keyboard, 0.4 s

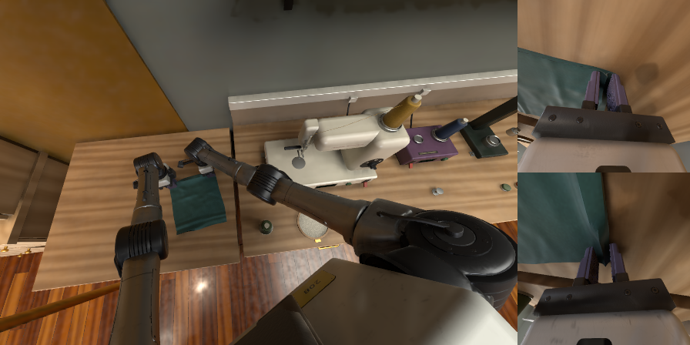R -229 762 299, 5 99 -14, -32 15 94, 21. L -402 762 240, 6 99 -14, -31 15 94, 16. Base. Head -34 69. Camera 780, 0 93 36, 100 0 0

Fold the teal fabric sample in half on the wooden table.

R> r1 z4 L> r1 z9
